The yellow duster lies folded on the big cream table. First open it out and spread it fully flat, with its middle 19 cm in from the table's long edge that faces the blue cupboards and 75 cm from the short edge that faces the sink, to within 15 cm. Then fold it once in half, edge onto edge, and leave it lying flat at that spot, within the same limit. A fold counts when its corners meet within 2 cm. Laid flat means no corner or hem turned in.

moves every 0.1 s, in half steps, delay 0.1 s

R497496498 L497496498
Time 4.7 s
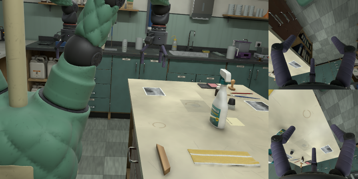C517 R529552532499600500400499494102e502445461 L427559561501600500400501494102e379457500

E509495
E532481
E566462
L499498497 E601442
E627427
E640419
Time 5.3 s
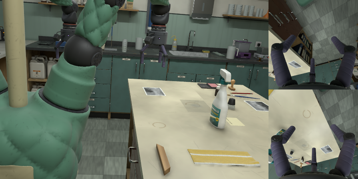C517 R529552532499600500400499494102e502445461 L427559561501600499400501494102e379457500

E638420
E622430
E591448
E554469
hold
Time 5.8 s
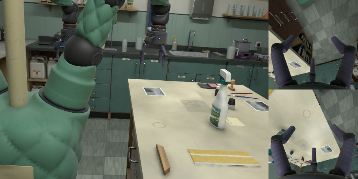C517 R529552532499600500400499494102e502445461 L427559561501600499400501494102e379457500

hold
hold
hold
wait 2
E497502
E480509
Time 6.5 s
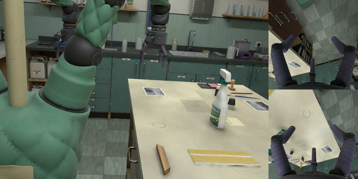C517 R529552532499600500400499494102e502445461 L427559561501600499400501494102e379457500

E450523
E415539
E382553
E360563
E350568
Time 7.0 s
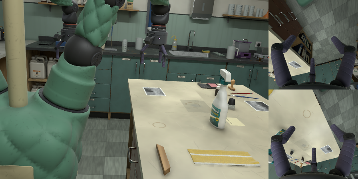C517 R529552532499600500400499494102e502445461 L427559561501600499400501494102e379457500

E354566
E371559
E400545
E437529
hold
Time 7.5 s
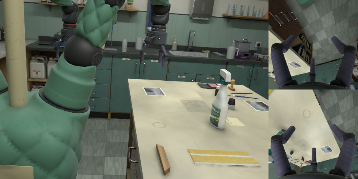C517 R529552532499600500400499494102e502445461 L427559561501600499400501494102e379457500

hold
hold
hold
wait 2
R502500481500508500500
R505506465500516500500
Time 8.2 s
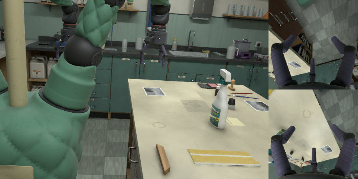C517 R529552531499600500400499495102e502445461 L427559561501600499400501494102e379457500

R509510445500526500500
R511512432500532500500
R511514422500536500500
R512516415501540498500
R514518410501544498500
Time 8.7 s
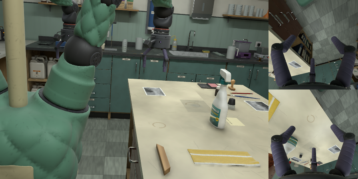C517 R532555518499600500401499516102e499443454 L427559561501600499400501494102e379457500

R518518407500548500500
R518520401500550500500
R520518397498550499500
R518518396498550499500
R515518399498550499500
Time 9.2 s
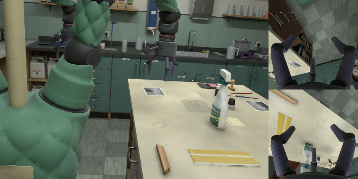C517 R536560499499600501413499548102e493441448 L427559561501600499400501494102e379457500

R513516403500548500500
R511514406500546500500
R511512411498542499500
R508512418498538499500
R506510428498534499500
